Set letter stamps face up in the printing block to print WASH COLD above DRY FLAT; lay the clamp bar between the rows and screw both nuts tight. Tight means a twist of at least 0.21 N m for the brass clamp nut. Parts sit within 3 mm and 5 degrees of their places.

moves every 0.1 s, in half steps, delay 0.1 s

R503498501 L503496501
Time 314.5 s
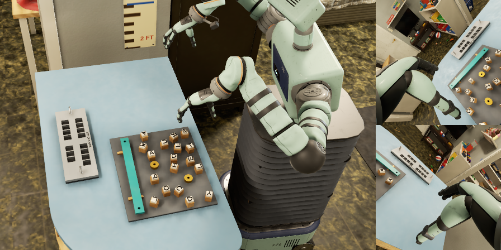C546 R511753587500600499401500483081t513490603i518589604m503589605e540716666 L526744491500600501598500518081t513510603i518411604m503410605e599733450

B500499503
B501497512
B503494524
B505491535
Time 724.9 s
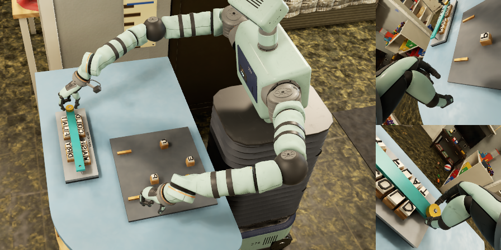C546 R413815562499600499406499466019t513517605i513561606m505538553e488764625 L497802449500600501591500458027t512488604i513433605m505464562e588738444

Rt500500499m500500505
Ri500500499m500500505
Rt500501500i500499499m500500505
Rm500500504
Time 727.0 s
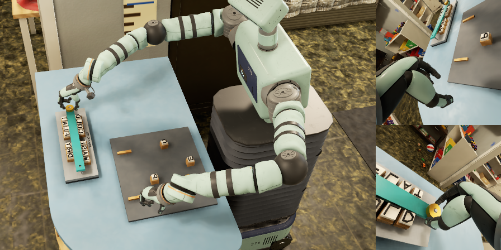C546 R413815563499600499400499500019t513517605i513561605m505536562e488763618 L497802449500600501591500458027t512488604i513433605m505464562e588738444

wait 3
Rt500503500i500499500
Rt500506500i500496500
hold
Rt500503500i500496500
Rt500504499i500498500
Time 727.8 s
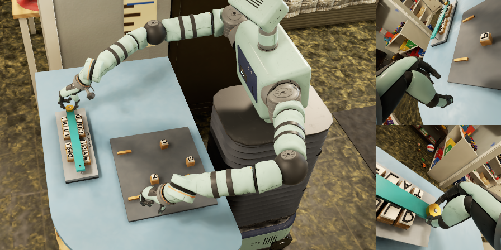C546 R413815563499600499400499500015t513520605i513560605m505536562e488763618 L497802449500600501591501458027t512488604i513433605m505464562e588738444

Rt501508498i501494499m500500498
Rt501509497i501493498m500500497
Rt501510498i501491498
Rm500500497
Rm500500497
hold
Rm500500497
hold
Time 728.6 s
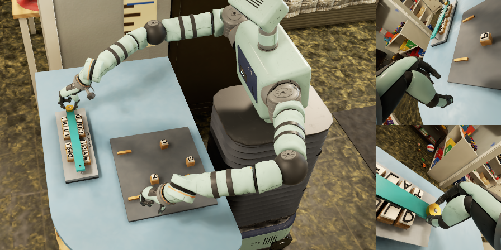C546 R413815563499600499400499500014t513521605i513559605m506536557e488763618 L497802449500600501591501458027t512488604i513433605m505464562e588738444

hold
Rm500500498
hold
hold
hold
Rm500501499
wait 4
R503496503501494502500
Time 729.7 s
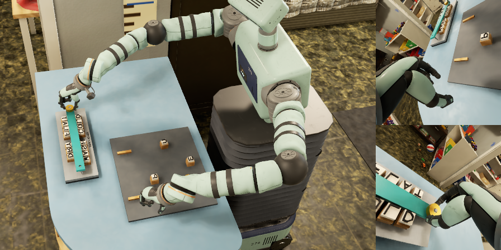C546 R413815563499600499400499500014t513521605i513559605m506537553e488763618 L497802449500600501591501458027t512488604i513433605m505464562e588738444

R503496503501482502500
R503496503500474500500
R501496504499470498500
R501496504498470501500
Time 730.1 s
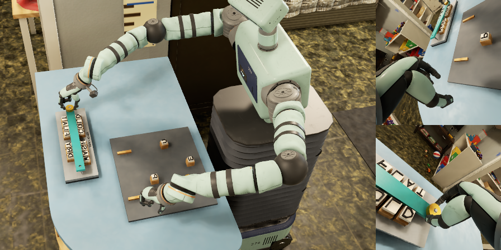C546 R413815562499600500401499485014t514521605i513559605m506537553e488763621 L497802449500600501591501458027t512488604i513433605m505464562e588738444

R503496503498470501500t498509498i501493499
R503496501500470500500i501492499
R503496503500470500500t497507498i501495499
R501496504500470500500t497508498i501494499m500500501
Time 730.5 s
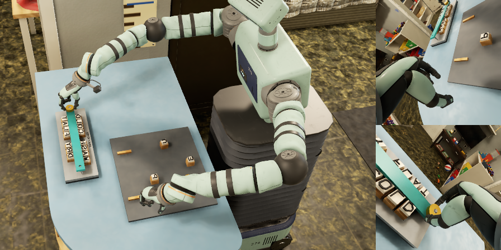C546 R413814562499600499407499463014t515521605i513559605m506537553e488764624 L497802449500600501591501458027t512488604i513433605m505464562e588738444

R503498503500470500500i501493498
R503496503500470500500t497510497i501493498
R503496503500470500500m500500499
R503496503498476501500
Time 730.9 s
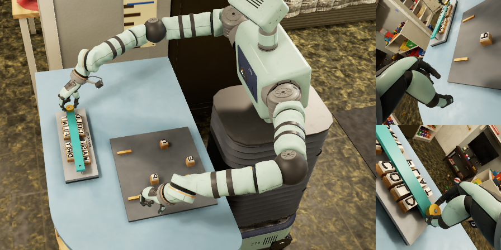C546 R413814562499600500418499442014t514521605i513558605m506537554e488765626 L497802449500600501591501458027t512488604i513433605m505464562e588738444

Rt498510498
hold
R503496503500500500500
hold
Rt499505499i501496499
Rt500501500i500499500
Rt500499500i500501500
Rt500498500i500501500
Rt500498500i500502500
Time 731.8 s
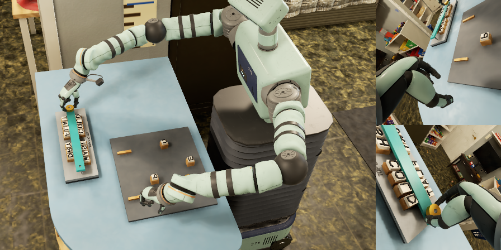C546 R413814562499600499423499436017t514519605i513560605m506537553e488766626 L497802449500600501591500458027t512488604i513433605m505464562e588738444

hold
hold
Rt499498500i500499500m500500502
Ri500499500m500500505
Ri500500501
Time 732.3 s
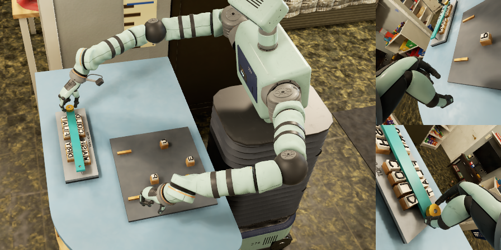C546 R413814562499600499423499436018t514518605i513561605m506537553e488766626 L497802449500600501591500458027t512488604i513433605m505464562e588738444

Ri500501500m500500505
Rt499500500m500500505
hold
Rm500500503
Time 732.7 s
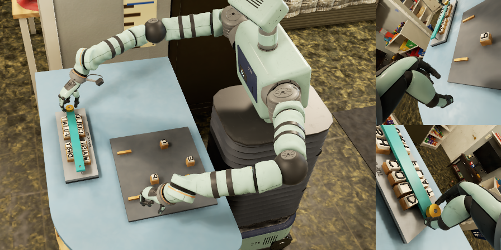C546 R413814562499600499423499436020t513517605i513561605m506537559e488766626 L497802449500600501591500458027t512488604i513433605m505464562e588738444

hold
hold
R503498503500512500500
R503498503500536500500
R505496503500554500500
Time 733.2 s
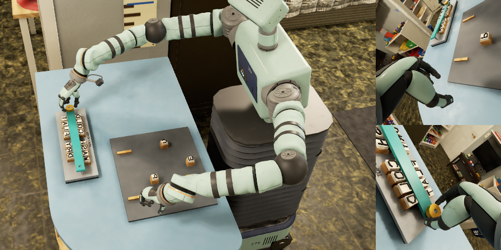C546 R413815562499600499421499439020t513517605i513561605m506537562e488766626 L497802449500600501591500458027t512488604i513433605m505464562e588738444

R505496503498560501500
R503496501498560501500
R503496501500560500500
R503496501500548500500
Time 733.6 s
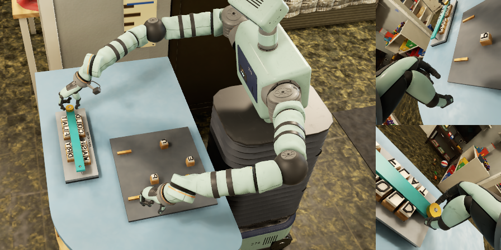C546 R413815563499600499404499473020t513517605i513562605m506537562e488764623 L497802449500600501591500458027t512488604i513433605m505464562e588738444

R503494501500524500500
R503496503
hold
hold
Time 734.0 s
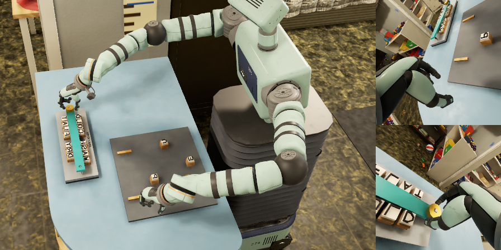C546 R413814562499600499400499500020t513517605i513562605m506537562e489764619 L497802449500600501591500458027t512488604i513433605m505464562e588738444

hold
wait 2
Rt500506499i500496500
hold
Rt500506500i500496500
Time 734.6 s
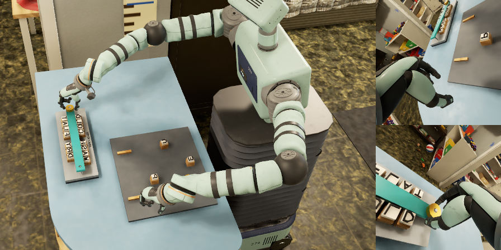C546 R413815563499600499400499500017t513519605i513561605m506537562e489764619 L497802449500600501591500458027t512488604i513433605m505464562e588738444

Rt500499500i499500500
Rt500503499i500496499
Rt500508498i501492498m500500497
hold
Ri501492499
Rm500500497
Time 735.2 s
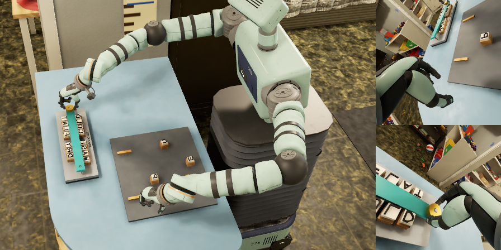C546 R413815563499600499400499500014t513521604i513559605m506537559e489764619 L497802449500600501591500458027t512488604i513433605m505464562e588738444

hold
Rm500500497
hold
Rm500500498
hold
Rm500500498
hold
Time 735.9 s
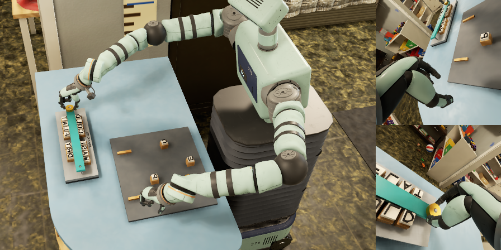C546 R413815563499600499400499500014t513521604i513559605m506537555e489764619 L497802449500600501591500458027t512488604i513433605m505464562e588738444

hold
Rm500501498
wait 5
R506498505500488500500
R506498505500464500500
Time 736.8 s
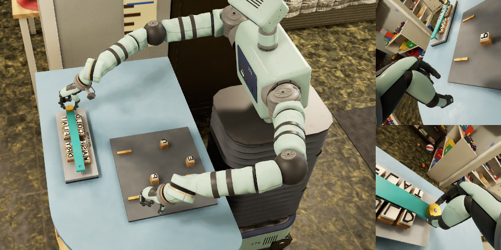C546 R413815562499600499400499499015t513522604i513560605m506538552e489764619 L497802449500600501591501458027t512488604i513433605m505464562e588738444

R503496503500446500500
R503496503500440500500
R503496503500440500500
R501496504498440501500
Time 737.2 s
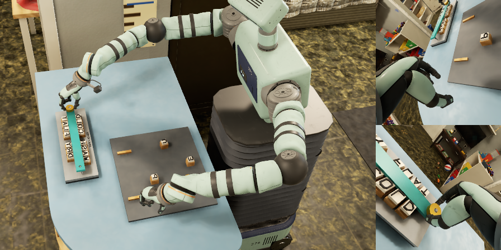C546 R414815562499600499408499460014t514522604i512560606m506538552e488765625 L497802449500600501591501458027t512488604i513433605m505464562e588738444

R501496504498450501500
hold
R503496503500494500500t497505499i501493499
Rt497503499i501496499m500499501
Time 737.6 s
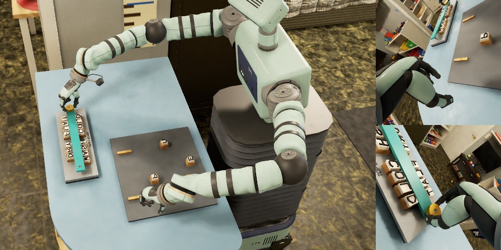C546 R414814562499600499423499436014t514522604i512559605m506538552e488767626 L497802449500600501591501458027t512488604i513433605m505464562e588738444

Ri501495499m500499502
Rt499502499i501497499m500500501
Rt501501500i500499500m500501499
Rt501500500i500501500
Rt500499500i499502500
Rt500498500i500502500
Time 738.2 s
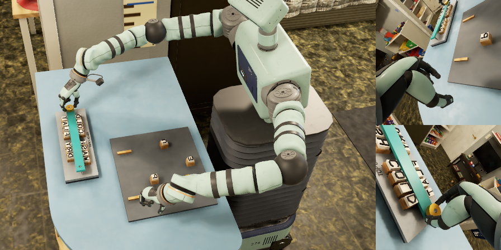C546 R413814562499600499423499436016t514520604i513561606m506538553e488767626 L497802449500600501591501458027t512488604i513433605m505464562e588738444

Ri500502500
Rt500498500i500501500m500500501
Rt499498500m500499504
Ri500499500m500498506
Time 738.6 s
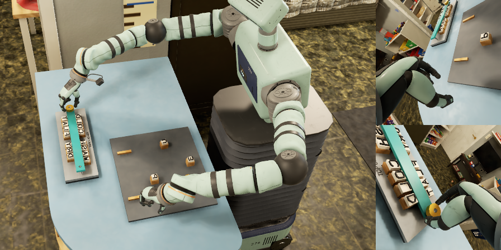C546 R413814562499600499423499436019t514518604i512563605m506538553e488767626 L497802449500600501591500458027t512488604i513433605m505464562e588738444

Rm500498506
Rm500499506
Rt499500500
hold
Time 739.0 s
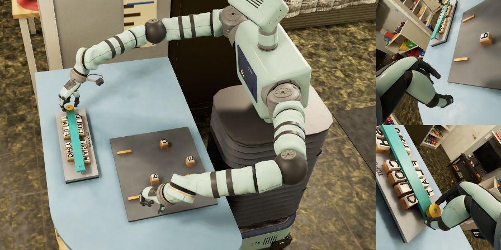C546 R413814562499600499423499436019t514517604i512562605m506536559e488767626 L497802449500600501591500458027t512488604i513433605m505464562e588738444

Rm500501502
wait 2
R503498503500512500500
R503498503500536500500
R503496503500554500500
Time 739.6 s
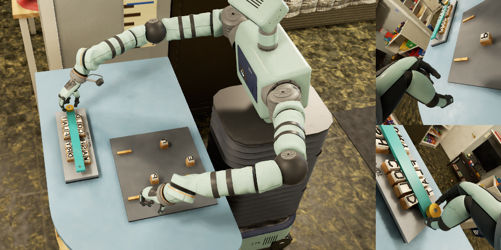C546 R413815562499600499421499439019t513517604i512562605m506537563e488767626 L497802449500600501591500458027t512488604i513433605m505464562e588738444

R503496501500560500500
R503496501498560501500
R503496503498560501500
R503496503500548500500
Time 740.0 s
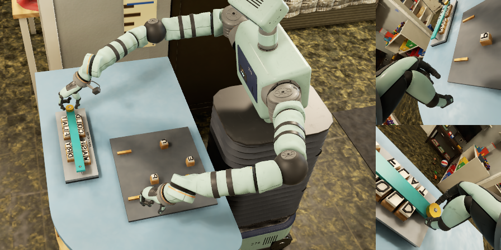C546 R413815563499600499404499473019t513517604i513562606m506537563e488765623 L497802449500600501591500458027t512488604i513433605m505464562e588738444

R501496504500524500500
R503496501
hold
hold
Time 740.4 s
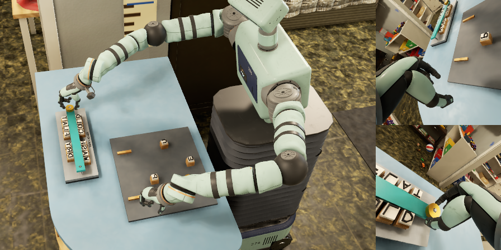C546 R413814563499600499400499501019t513517604i513562606m506537563e489764619 L497802449500600501591500458027t512488604i513433605m505464562e588738444

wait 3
Rt500504500i500494500
hold
Rt500504500i500494500
Rt500499500i500497499
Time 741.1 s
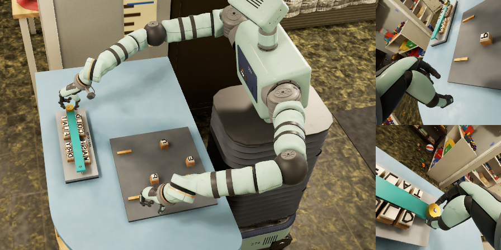C546 R413814563499600499400499500016t513519604i512560606m506537563e489764619 L497802449500600501591500458027t512488604i513433605m505464562e588738444

Rt500503499i501493498m500500499
Rt501508498i502489497m500500497
hold
Rm500500497
Rt500507499i501490498m500500497
R503496503
Rm500500497
hold
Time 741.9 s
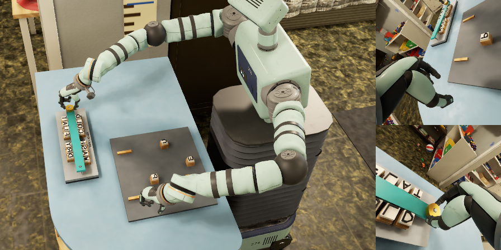C546 R413814563499600499400499500015t513520604i513558605m506537558e489764619 L497802449500600501591501458027t512488604i513433605m505464562e588738444

hold
Rm500500498
hold
hold
Rm500500498
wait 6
R503496503500492500500
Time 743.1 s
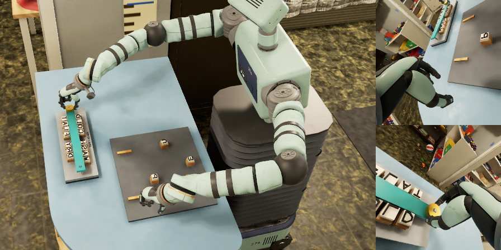C546 R413814563499600499400499500015t513520604i513558605m506537553e489764619 L497802449500600501591500458027t512488604i513433605m505464562e588738444

R503496503500474500500
R503496503500460500500
R503496503500454500500
R503496503500454500500
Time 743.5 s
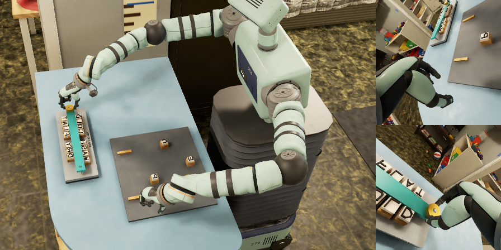C546 R413814563499600499401499483015t514520604i512558605m506537553e488765622 L497802449500600501591501458027t512488604i513433605m505464562e588738444

R504496501500456500500
R505496503498464501500
R503496503498482501500
hold
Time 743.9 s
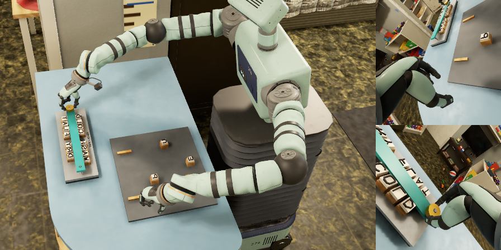C546 R413814562499600499412499452015t513520604i512558605m506537553e488766626 L497802449500600501591500458027t512488604i513433605m505464562e588738444

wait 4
R503494503
hold
R505492503
hold
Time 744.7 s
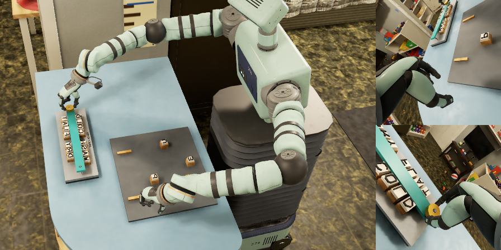C546 R413814562499600499413499451015t514520604i512558605m506537553e488767626 L497802449500600501591500458027t512488604i513433605m505464562e588738444

R503496503
hold
Rt498507498m500501500
hold
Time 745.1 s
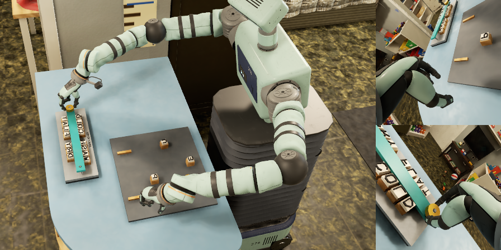C546 R413814563499600499413499451015t514520604i512558605m506537553e488767626 L497802449500600501591501458027t512488604i513433605m505464562e588738444

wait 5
Rt500507499
hold
hold
hold
R504496501
hold
hold
hold
Rt500504499i501495499
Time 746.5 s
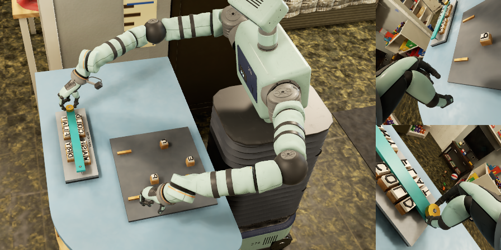C546 R413814562499600499413499451016t513519604i512559606m506538553e488767626 L497802449500600501591500458027t512488604i513433605m505464562e588738444

Rt500501500i500499500
Rt500499500i500501500
Rt500498500i500502500
R503496503t500498500i500502500
Rt500498500i500502500
Rt500499500
Rm500499504
Rm500500505
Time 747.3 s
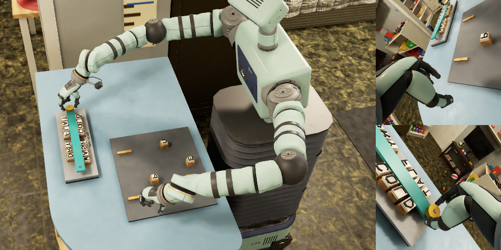C546 R413814562499600499413499451020t513517604i512561606m506538553e488767626 L497802449500600501591501458027t512488604i513433605m505464562e588738444

hold
Rm499500505
hold
Rm500499503
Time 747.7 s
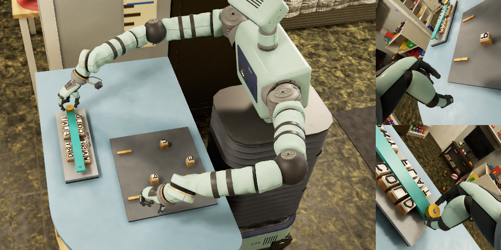C546 R413814562499600499413499451020t513517604i512562606m506538558e488767626 L497802449500600501591500458027t512488604i513433605m505464562e588738444

Rm500499502
Rm500500501
Rm500500501
Rm500500501
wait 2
Rt500505500i501493500
hold
Ri500493500
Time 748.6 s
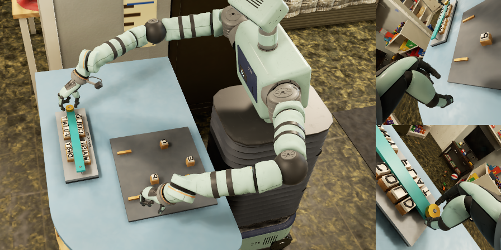C546 R413814562499600499413499451018t513518604i512561606m505536562e488767626 L497802449500600501591500458027t512488604i513433605m505464562e588738444

Rt500501500i500496499
Rt500506499i501492498m500500499
Rt500508498i501490497m500500497
hold
Rt500509498i501490498m500500497
Rm500500497
hold
